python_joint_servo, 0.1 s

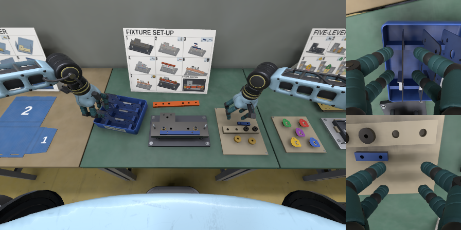R joints 91 60 -111 104 85 -71 -43, 455 -279 60, 0 0 -100, 4 100 0, 44, tips 18 -30 131, 19 30 131, -19 30 131, -19 -30 131. L joints 108 66 -124 110 -90 70 30, 446 304 101, 3 0 -100, 98 -21 3, 25, tips 19 21 131, 19 -21 131, -19 -21 131, -19 20 131. Torso joints 711. Base. Head 0 58. Camera 122 0 588, 53 0 -85, 0 -100 0
right.servo_j([1.592, 1.050, -1.934, 1.823, 1.488, -1.233, -0.747])
right.gripper.move(0.044)
right.move_thumb(0.018, -0.030, 0.131)
right.move_index(0.019, 0.030, 0.131)
right.move_middle(-0.019, 0.030, 0.131)
right.move_ring(-0.019, -0.030, 0.131)
left.servo_j([1.892, 1.143, -2.165, 1.913, -1.562, 1.219, 0.521])
left.gripper.move(0.025)
left.move_thumb(0.019, 0.021, 0.131)
left.move_index(0.019, -0.021, 0.131)
left.move_middle(-0.019, -0.021, 0.131)
left.move_ring(-0.019, 0.020, 0.131)
torso.move(0.711)
base.move(0.000, 0.000, 0.000)
head.move(0.001, 1.015)

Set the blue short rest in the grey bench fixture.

right.servo_j([1.618, 1.082, -1.920, 1.839, 1.506, -1.266, -0.770])
right.gripper.move(0.064)
right.move_thumb(0.018, -0.041, 0.131)
right.move_index(0.019, 0.040, 0.131)
right.move_middle(-0.019, 0.040, 0.131)
right.move_ring(-0.019, -0.040, 0.131)
left.move_ring(-0.019, 0.021, 0.131)
